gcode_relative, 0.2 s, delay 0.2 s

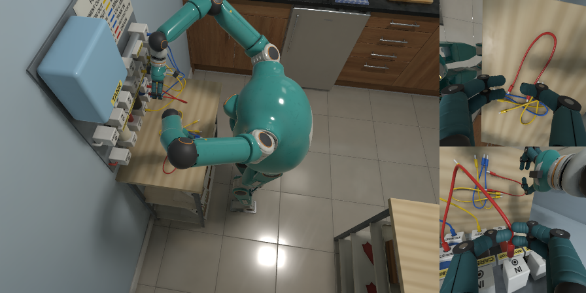R 466 40 1175, 7 38 -92, -12 92 37, 0, tips 0 -10 131, 12 6 131, -12 6 130. L 360 153 979, -7 -4 -100, 99 13 -7, 21, tips 0 19 130, 12 -19 130, -12 -18 130. Base. Camera 94 749 2109, 7 -48 -88, -99 -15 0

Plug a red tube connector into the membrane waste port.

T1 G91 G1 X14.7 Y11.3 Z-13.1 A1.9 B0.2 C-0.4 S0.0
T2 G91 G1 X-0.6 Y0.4 Z-4.9 A1.0 B-0.8 C-1.9 S20.4
